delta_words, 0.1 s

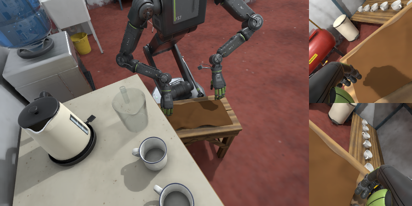R -5 835 624, -9 99 -5, 7 -4 -100, 17, tips 15 31 124, 21 62 125, 4 62 126, -13 63 122, -28 65 109. L 307 824 749, 1 100 1, -11 0 99, 80, tips 15 1 124, 21 -95 125, 4 -94 125, -13 -94 121, -27 -94 107. Camera 1375, -9 76 65, 99 12 0

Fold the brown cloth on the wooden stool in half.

R left 5 down 3 away 39 tipnear 1 ccw 2 tipright 3 close 1t500500500i500500500m500500500r500500500l500500500 L right 0t500500500i500500500m500500500r500500500l500498500
